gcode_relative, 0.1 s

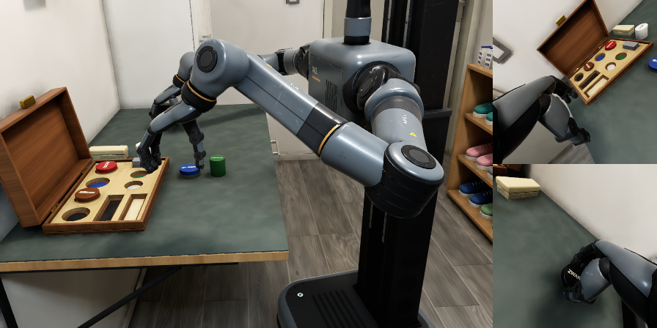R 525 -460 826, 0 0 -100, 98 -20 0, 48, tips 17 16 123, 27 80 125, 6 82 124, -15 77 121. L 521 217 963, 0 0 -100, -94 35 0, 72, tips 17 -2 124, 28 -91 125, 6 -91 125, -17 -91 121. Base. Camera 535 991 1296, -18 -89 -41, -98 21 -4

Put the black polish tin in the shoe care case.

T1 G91 G1 X0.0 Y0.9 Z9.3 A0.0 B0.0 C0.0 S33.4
T1 M100 (thumb) -1.1 -4.4 1.6
T1 M100 (index) 0.0 2.9 0.2
T1 M100 (middle) 0.0 1.1 0.2
T1 M100 (ring) 0.4 -3.6 0.1
